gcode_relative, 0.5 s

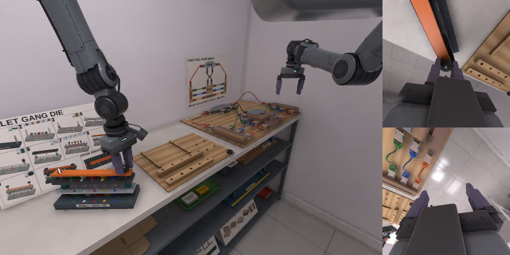R 590 -188 258, 0 0 -100, 0 -100 0, 94. L 76 501 134, 0 0 -100, 90 -44 0, 29. Base. Camera -407 239 490, 91 8 -40, 8 -100 -2

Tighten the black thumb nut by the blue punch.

T2 G91 G1 X-1.0 Y-0.1 Z-0.1 A0.0 B0.0 C-33.4 S22.9
